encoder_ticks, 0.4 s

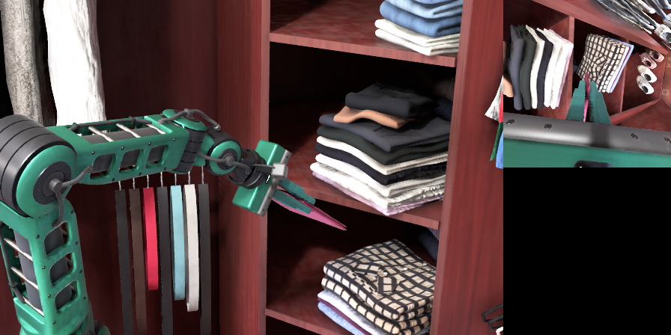R joints 15 -28 -35 132 21 14 76, 445 -520 394, 39 -71 -59, -34 48 -81, 9. Camera -910 -124 1009, 91 -19 -36, -21 -98 1
2221,1727,1646,3544,2283,2209,2914,9

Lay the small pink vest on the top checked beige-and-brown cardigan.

2187,1869,1481,3602,2136,2046,2932,0
